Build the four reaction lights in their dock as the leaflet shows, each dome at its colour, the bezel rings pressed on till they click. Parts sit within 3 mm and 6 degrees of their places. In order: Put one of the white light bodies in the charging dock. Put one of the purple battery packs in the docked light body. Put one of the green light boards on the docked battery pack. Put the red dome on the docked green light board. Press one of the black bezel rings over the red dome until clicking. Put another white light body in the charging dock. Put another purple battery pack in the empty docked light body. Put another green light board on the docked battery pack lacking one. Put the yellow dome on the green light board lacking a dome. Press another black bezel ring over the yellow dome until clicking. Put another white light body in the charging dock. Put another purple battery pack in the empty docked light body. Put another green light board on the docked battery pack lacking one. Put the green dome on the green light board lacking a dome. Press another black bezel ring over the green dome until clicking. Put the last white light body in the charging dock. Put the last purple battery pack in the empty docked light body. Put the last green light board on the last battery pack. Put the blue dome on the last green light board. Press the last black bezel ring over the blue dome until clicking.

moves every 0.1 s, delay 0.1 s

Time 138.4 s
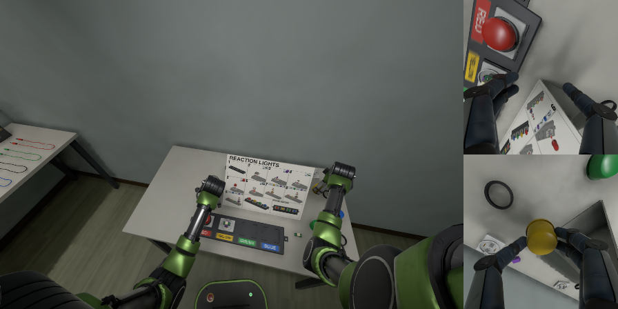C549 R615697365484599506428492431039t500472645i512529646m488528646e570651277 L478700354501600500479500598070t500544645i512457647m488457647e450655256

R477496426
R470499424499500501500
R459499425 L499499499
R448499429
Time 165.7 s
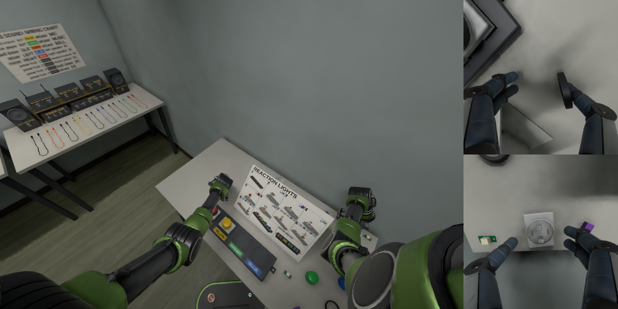C549 R652726332496600502420495559074t500454646i512545647m488545647e584646280 L488732379500600500494500600070t500544646i512457647m488457647e461643286

L503492490
L503493489
L503495489
L503497490
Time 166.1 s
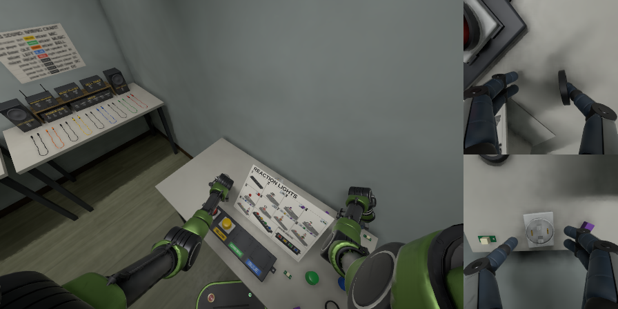C549 R652726332496600502420495559074t500454646i512545647m488545647e584646280 L489730376500600500494500600070t500544646i512457647m488457647e460645282

L502498492
hold
hold
hold
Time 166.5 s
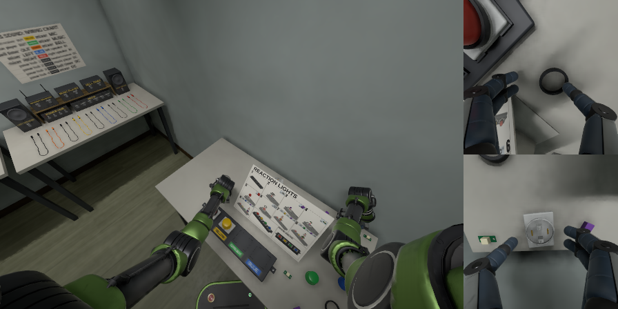C549 R652726332496600502420495559074t500454646i512545647m488545647e584646280 L490729374500600500494500600070t500544646i512457647m488457647e460646280

hold
L501499508500506500500
L503499516500512500500
L503503520500514500500
L502508518500513500500
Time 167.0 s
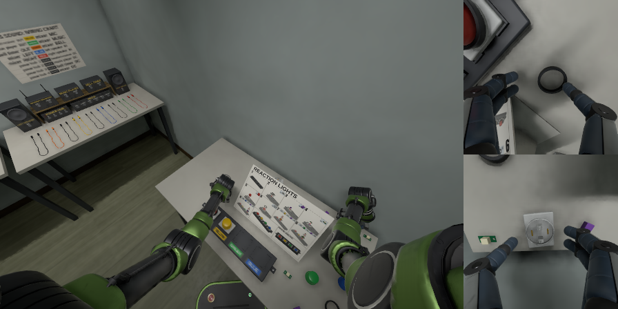C549 R652726332496600502420495559074t500454646i512545647m488545647e584646280 L490729376500600500500500600070t500544646i512457647m488457647e460645282

L501508511
hold
L499501500501502499500
L499499499
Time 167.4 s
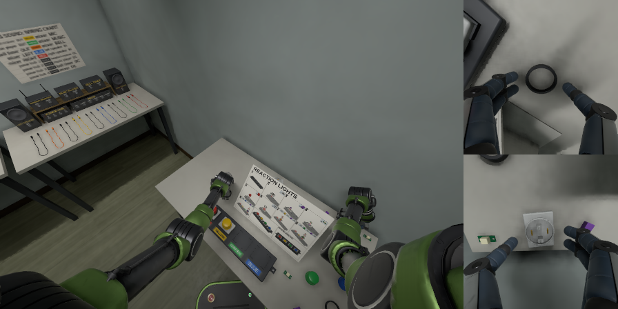C549 R652726332496600502420495559074t500454646i512545647m488545647e584646279 L491732380500600499510501599070t500544646i512457647m488457647e462641288

hold
L499499499500500500500
hold
hold
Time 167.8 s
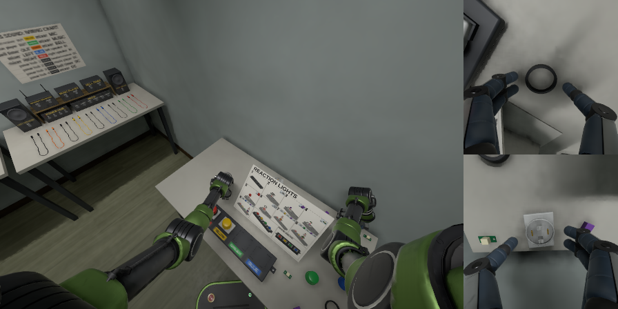C549 R652726332496600502420495559074t500454646i512545647m488545647e584646280 L491732381500600500511500599070t500544646i512457647m488457647e461641289

L500508500
L500515500t500496500i500504500m500504500
L500514499t500488500i500512500m500512500
Lt500488500m500512500
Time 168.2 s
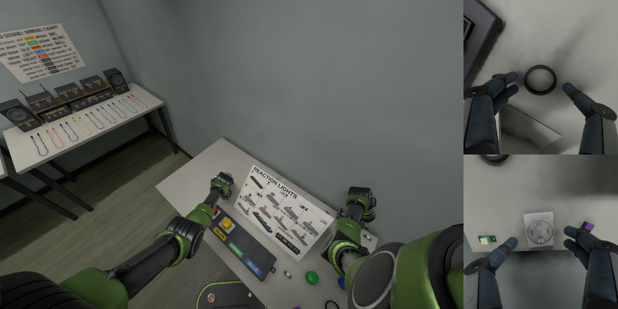C549 R652726332496600502420495559074t500454646i512545647m488545647e584646280 L491734381500600500511500599069t500543646i512457647m488458647e462640291

L499503499t500498500i500502500m500502500
L499501498t500491498i500507499m500507499
Lt500483495i500513497m500513497
L499499498t500478493i500518496m500518496
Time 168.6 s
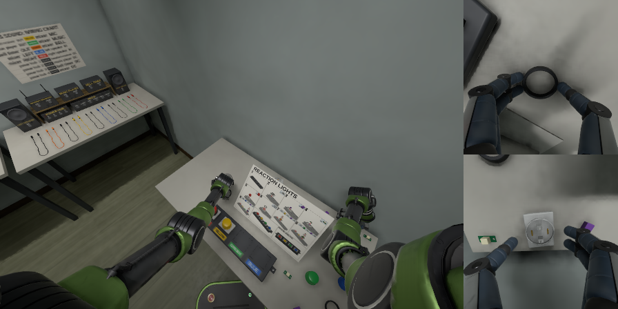C549 R652726332496600502420495559074t500454646i512545647m488545647e584646280 L491736381500600500511500599053t500535646i512465647m488465647e463638293

L499487497t500480494
L499473493t500480495i500519496m500519496
L500460480500498500500
L501452465500497500500
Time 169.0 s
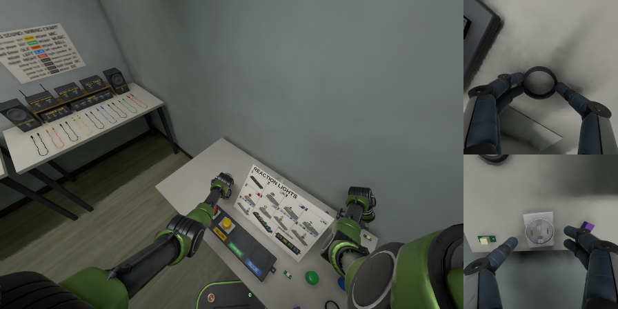C549 R652726332496600502420495559074t500454646i512545647m488545647e584646279 L491733381500600500511500599049t500532644i512466646m488466646e462641289

L501455447500495500500
L501462431500494500500
L500473420500493500500
L499482415499492500500
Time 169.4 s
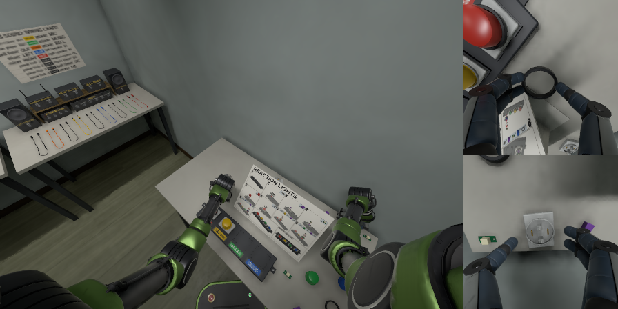C549 R652726332496600502420495559074t500454646i512545647m488545647e584646280 L492719367500600500507500600049t500532644i512466646m488466646e457651270

L498489418499492500500
L498495425499492500500
L498502440499494500500
L499509457499496500500
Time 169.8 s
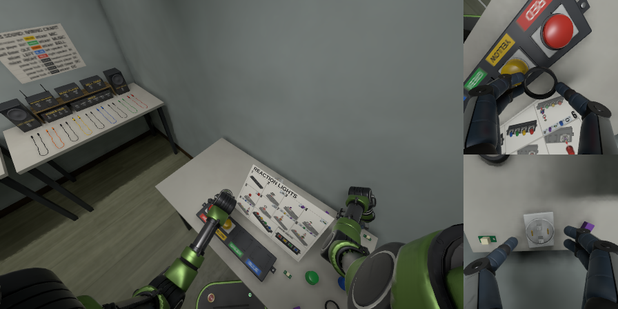C549 R652726332496600502420495559074t500454646i512545647m488545647e584646280 L492715342500600501498499600049t500532644i512466646m488466646e449657249

L499510475
hold
hold
L499501497500499500500
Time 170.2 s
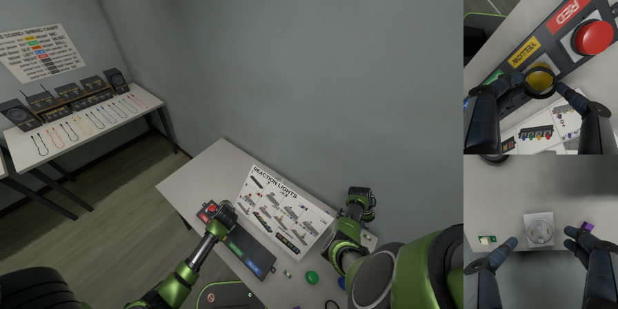C549 R652726333496600502420495559074t500454646i512545647m488545647e584645280 L492717331500600500495500600049t500532644i512466646m488466646e445657242

L499500498
hold
hold
L500504501499500500500
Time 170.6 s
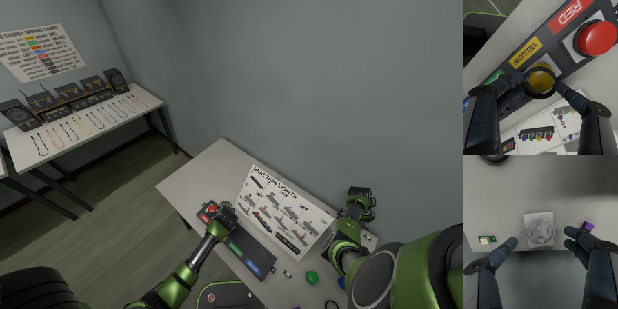C549 R652726333496600502420495559074t500454646i512545647m488545647e584645280 L492717331500600500494500600049t500532644i512466646m488466646e445657241

L501509503
L501517502
L500523500
L500525499
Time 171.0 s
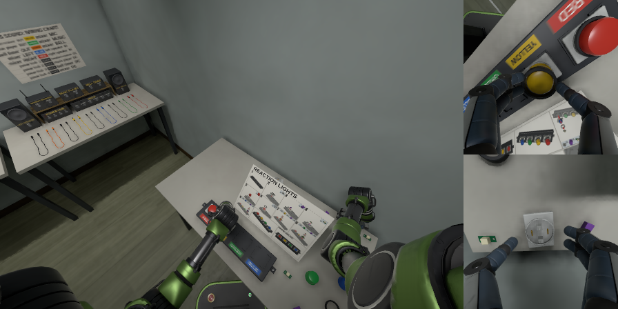C549 R652726333496600502420495559074t500454646i512545647m488545647e584645280 L493721331500600499494501600049t500532644i512466646m488466646e445657243

L500522498
L500515499
hold
L499503499
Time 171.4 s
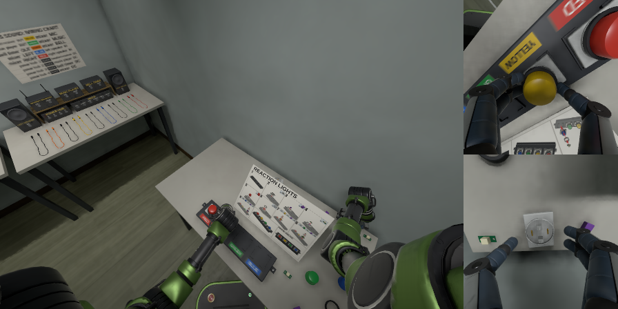C549 R652726333496600502420495559074t500454646i512545647m488545647e584646280 L493727332500600499494501600049t500532644i512466646m488467646e446657244

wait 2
L499499499
L499496499
L499495499
hold
